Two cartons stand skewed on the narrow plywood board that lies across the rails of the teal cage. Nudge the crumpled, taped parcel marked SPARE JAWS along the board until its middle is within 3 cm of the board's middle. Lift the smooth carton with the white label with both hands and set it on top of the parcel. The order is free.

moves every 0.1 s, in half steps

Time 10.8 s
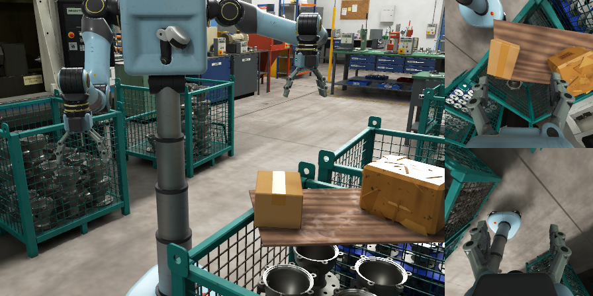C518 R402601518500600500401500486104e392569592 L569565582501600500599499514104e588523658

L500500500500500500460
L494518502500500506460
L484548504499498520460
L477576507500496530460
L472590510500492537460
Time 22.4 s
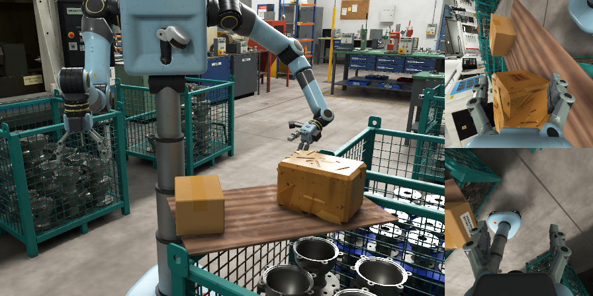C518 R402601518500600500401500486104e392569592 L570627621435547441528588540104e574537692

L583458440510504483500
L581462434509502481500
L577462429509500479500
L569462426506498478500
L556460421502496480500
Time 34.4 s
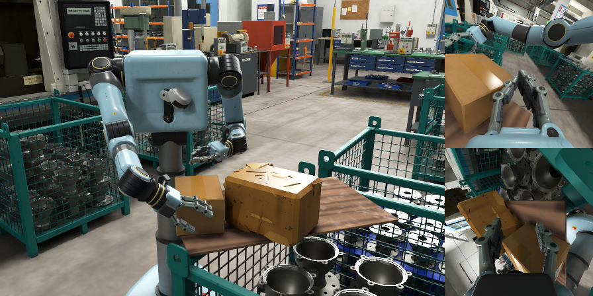C518 R485643509575562524435575508065e416595570 L474623586429504430432474568000e515622707

hold
E497498
E479488
E449471
E417454
E398443
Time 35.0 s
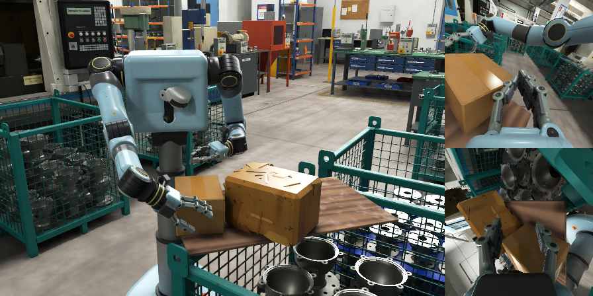C518 R485643509575562524435575508065e416595570 L474623586429504430432474568000e515622707

E399444
E421456
hold
hold
hold
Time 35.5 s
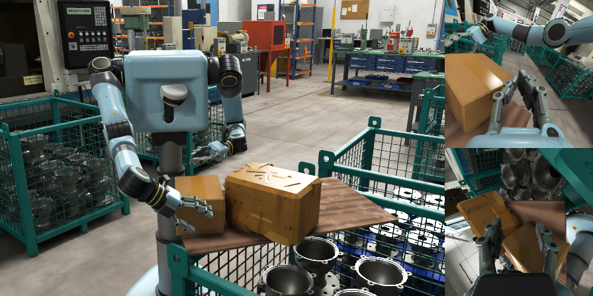C518 R485643509575562524435575508065e416595570 L474623586429504430432474568000e515622707

hold
hold
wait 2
R498506516506496499500 L500528500505496496500
R496514532508490499500 L498556499509494494500
R497520542511484498500 L498574499510492493500
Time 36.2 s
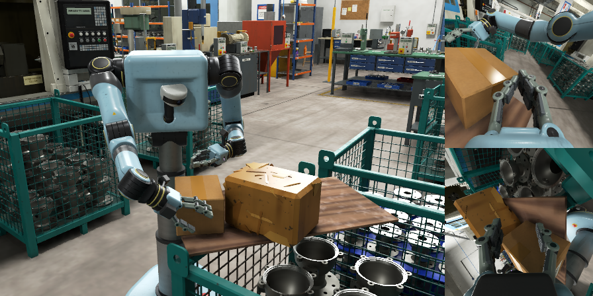C518 R484644512574561528435575508065e416596570 L474629586430507429430473566000e511622707

R497518545514482498500 L498578499511492491500
R497514542514484498500 L500576497511492491500
R496510539511486498500 L501568496511494491500
R497506535510488500500 L502546487508496493500
R497500528508488499500 L502522477
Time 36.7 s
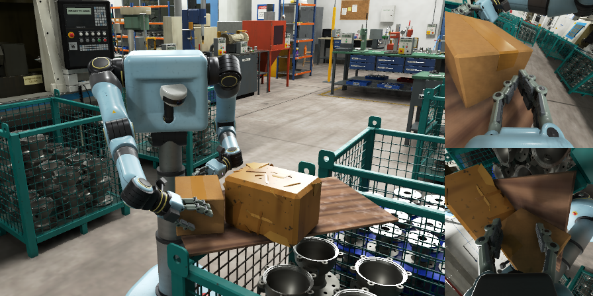C518 R484648523570556544435575508065e416593569 L474646585435518426424472559000e503623706

R497496520508490499500 L503506472
R497496515506492499500 L503500475
R498498513503496500500 L503498480500500500500
R498502513 L505498476499498502500
R500504517 L504498471
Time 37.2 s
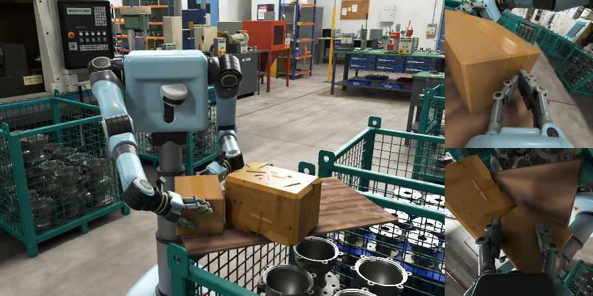C518 R483648525569554548435575508065e416590567 L475647580435518427425472560000e504626701

R499504522 L504498468497496500500
R500504527
hold
R502504528
hold
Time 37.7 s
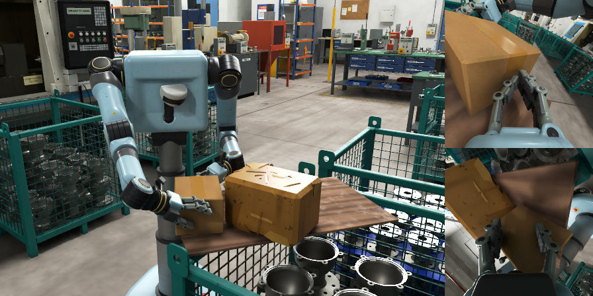C518 R483648524570555546435575509065e416595570 L475647580434518427426472561000e504627700

hold
R494486525507494498500 L507480473500502500500
R485468521510498497500 L510460473500510500500
R477448521514502498500 L514436468496518502500
R474436523515504496500 L514422471494522501500
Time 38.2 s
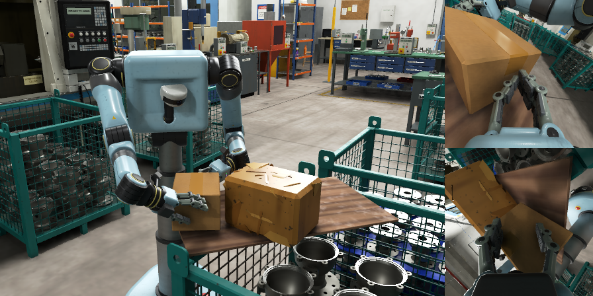C518 R480643523571554545435575512065e414601573 L476644579429519432430471565000e515628697

R471424523518506493500 L516410467494526501500
R468418524517508490500 L516404465496528502500
R470416525517508490500 L518402461495530504500
R472416529515508489500 L515404462495530504500
R473414530515508489500 L514404461495530504500
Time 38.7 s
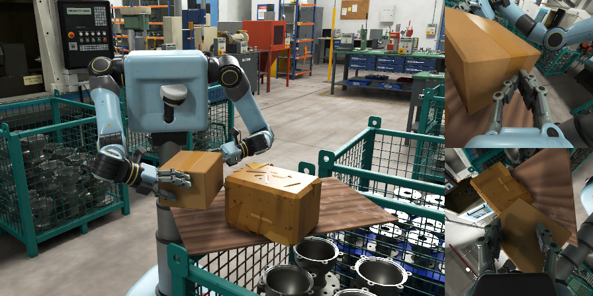C518 R470624521579547539441575529066e406609576 L482623576412519456452471583000e546627677

R476414530514508488500 L511406458495530504500
R482416531511508488500 L509410457495528504500
R486422532509506487500 L505416459495524504500
R491428533507504488500 L501424461496520505500
R499440532505502489500 L495436466496516505500
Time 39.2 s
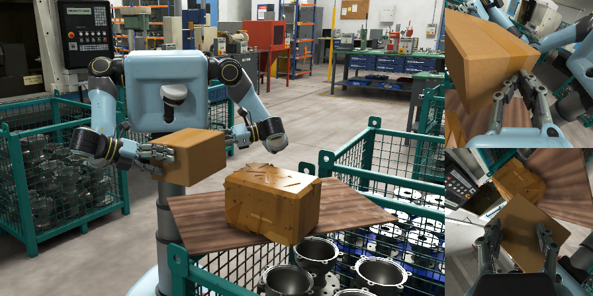C518 R459602522588537531452575546067e398612577 L488601570403519486481472594000e554624649

R509462529501498491500 L490458473496508505500
hold
R523490526
hold
R527492524 L488490486
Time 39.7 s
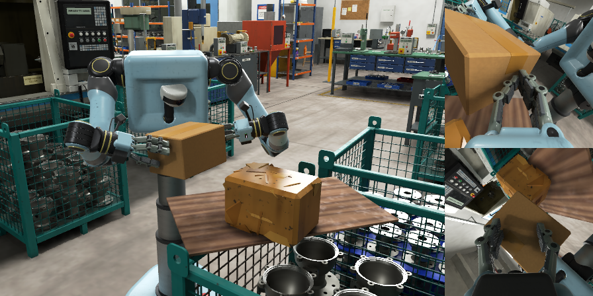C518 R457598523589535530454575548067e396612576 L489597568402519492487473595000e553624643

R547490527502492494500 L512488487501496506500
R572486527506488492500 L541486488501498508500
R595484529509484491500 L565486488501498508500
R606488528511480491500 L574488487503500510500
R609490527514480491500 L578488488504500508500
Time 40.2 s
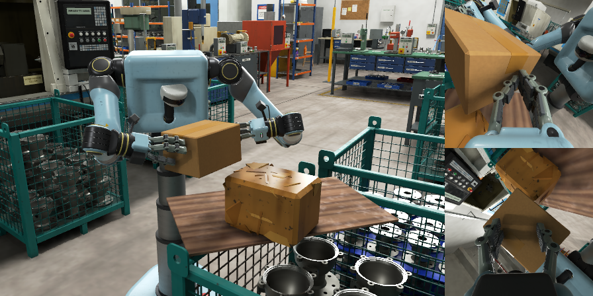C518 R469597524588530537454574549067e406607574 L501595569401516494490471595000e566614646

R609490527514480491500 L579490486504500508500
R610492528511482491500 L580494489502502507500
R609496527511482491500 L577496489501502508500
R598502525510484493500 L565500488501502508500
R586506525509486494500 L551506488
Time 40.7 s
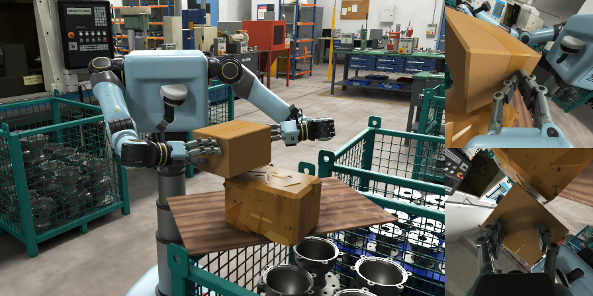C518 R493598525581517555450570551066e419591568 L528596568401511500496466594000e574605646

R565512523505492496500 L527512490500500503500
R546516521504498498500 L509516491500498503500
R533520519501502498500 L491520491
R525522516 L483522493
R524520515498504499500 L481520491
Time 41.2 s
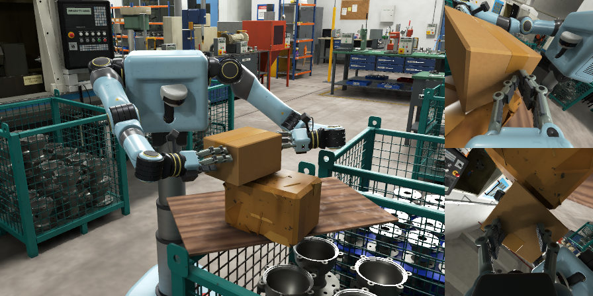C518 R499604526580515558450570551066e421580565 L535602568401510501498465594000e573606644

R525518516 L483516493
R525510516 L483510493
R524504518
hold
hold
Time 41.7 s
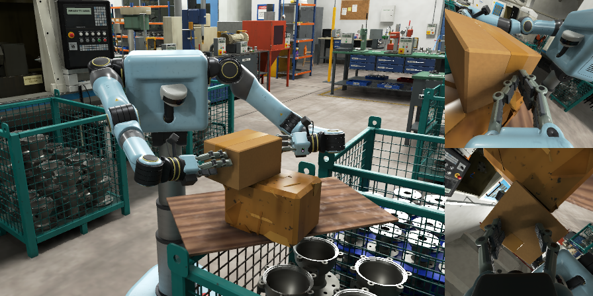C518 R499607526581515556451570553065e421581565 L535604568400509501498466594000e572608644

L488504499
L495502506
L505500516
R522502514497500500500 L518496526
R509502501497504500500 L526494532
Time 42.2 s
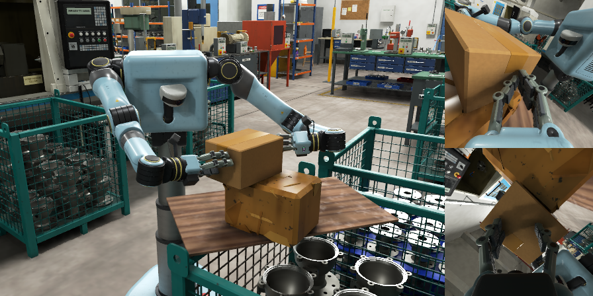C518 R501607528581514557451570553063e422582566 L537604570400509500497466594000e574605648

R489502485496506502500 L531494532
R472500470496508502500 L529494528
R457498461494512501500 L524496522
R443502453487516498500 L512498514
R428508450480518497539
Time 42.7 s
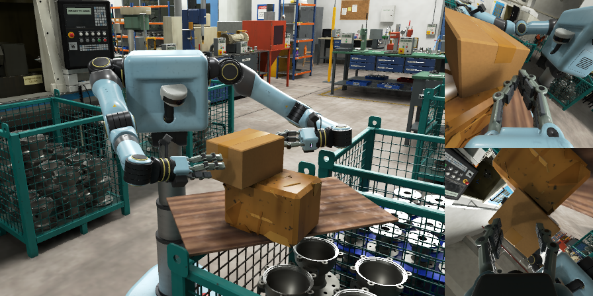C518 R495607521585517550454571553065e416588566 L543603576400509500497466594000e579598654

R415510450475518497500
R407512457472520497500 L497498500
R406510469471518499500
R408510480472516502500
R420508491475514504500
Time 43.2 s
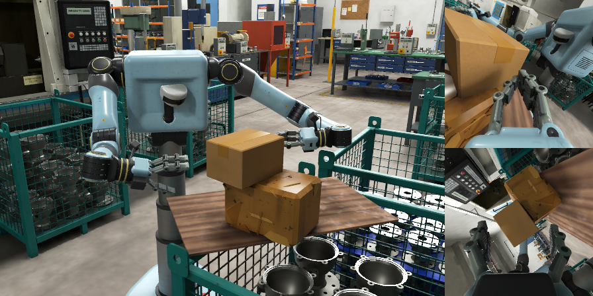C518 R470610510592527528463584540104e402604571 L543603577400509500497466594000e580598654

R435506497480510503500
R463502500489506502500
hold
hold
R502500501500498500500
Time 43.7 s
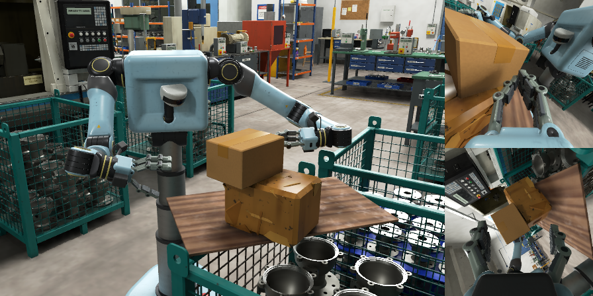C518 R461611509593531520464587534104e396609574 L543603577400509500497466594000e580598654

hold
hold
R500496500
R500492500e500494500 L500494500e498496499
R500484500e500484500 L500484500e498488499
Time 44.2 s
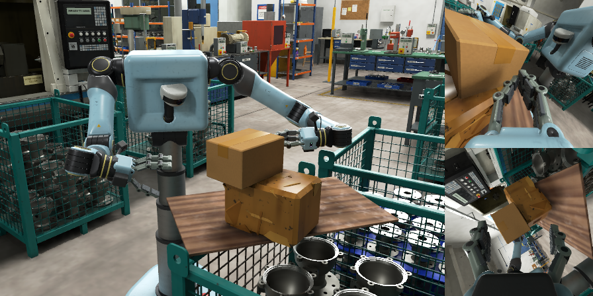C518 R461610509593531521463587533104e397609574 L543602577400509500497466594000e579597654

R499474502e499472502 L499472502e498476499
R499462502e499462502 L499464502e497466500
R499454502e499456502 L499456502e498460499
R500446500e500454500 L500448500e500454500
R500448500e500454500 L500448500e502454501
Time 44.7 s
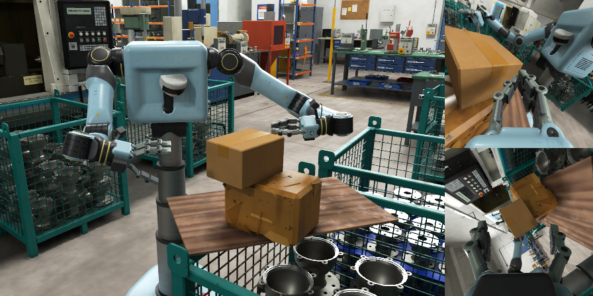C518 R461599509593531521464587533104e396599574 L543591577400509500497466594000e579588654

R500454500e500456500 L499452502e500458500
R499462502e499458502 L499460502e498462499
R499460502e499458502 L499460502e498462499
R500458500e499458502 L500456500e498460499
R500458500e500458500 L500458500e498460499
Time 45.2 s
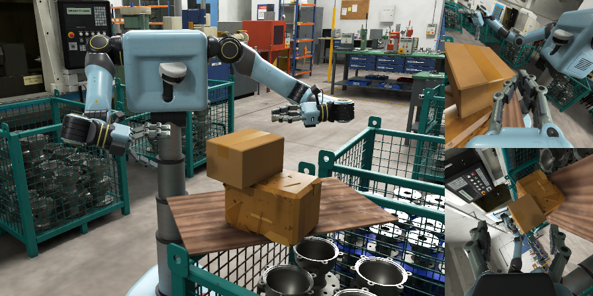C518 R461589509593531521463587533104e397588574 L543581577400509500497466594000e579577654

R500460500e499458502 L502460501e498462499
R499462502e499460502 L499462502e497462500
R499458502e499458502 L499458502e498460499
R499454502e500456500 L499456502e498458499
R500456500e500456500 L500456500e498458499
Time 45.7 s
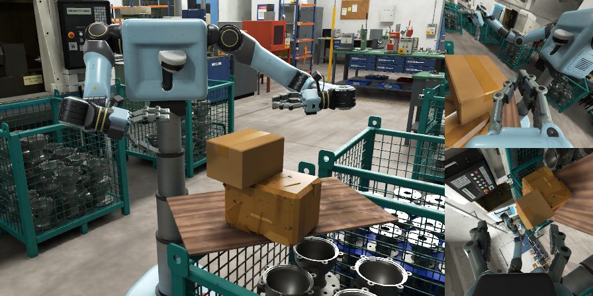C518 R461578509593531521463587533104e396576574 L543570577400509500497466594000e579567654

R500458500e500458500 L500458500e498460499
R500458500e500460500 L500458500e498460499
R500460500e499460502 L499460502e498462499
R499460502e499460502 L499460502e498460499
R499458502e499458502 L499458502e498460499
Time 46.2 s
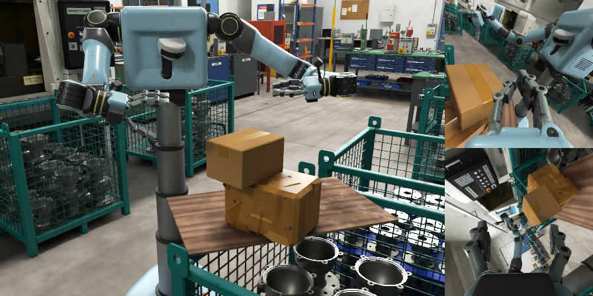C518 R461568509593531521463587533104e397565574 L543560577400509500497466594000e579556654

R499456502e499458502 L500458500e498458499
R500458500e500458500 L500458500e498458499
R500460500e500458500 L499460502e498460499
R500466500e500460503 L499466502e496464499
R499476502e500468503 L499476502e496472499
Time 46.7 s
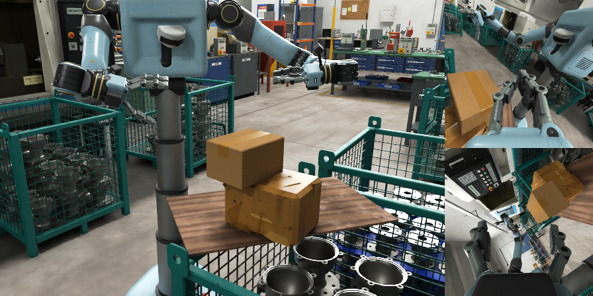C518 R461557509593531521463587533104e396554574 L543549577400509500497466594000e578546654

R499488502e500484503 L500486500e497484498
hold
hold
hold
hold
E503502
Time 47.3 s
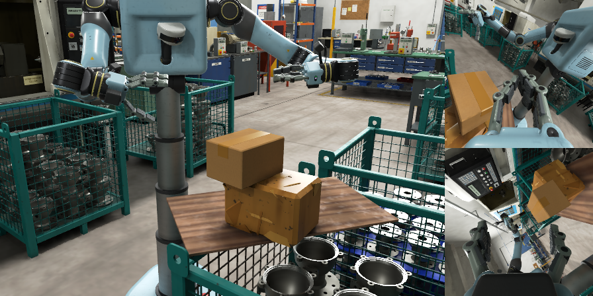C518 R461556509593531521463587533104e396552574 L543548577400509500497466594000e578544653

E521512
R500498500 E551528
E582546
E602557
E601557
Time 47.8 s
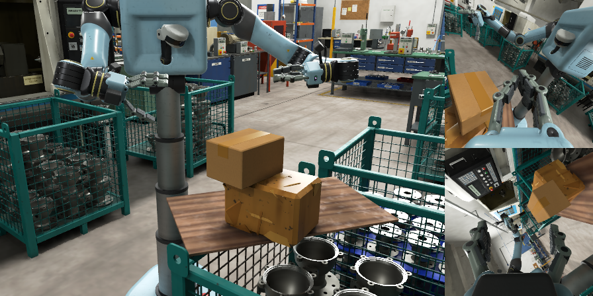C518 R461556509593531521463587533104e396552574 L543548577400509500497466594000e578544653

E579544
hold
hold
hold
hold
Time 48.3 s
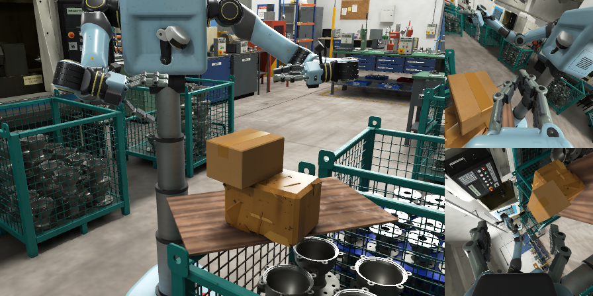C518 R461556509593531521463587533104e396552574 L543548577400509500497466594000e578544653

hold
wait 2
L500514500480506489540
L500528500460514477540
L502540495446520468540
L504546490440522464540
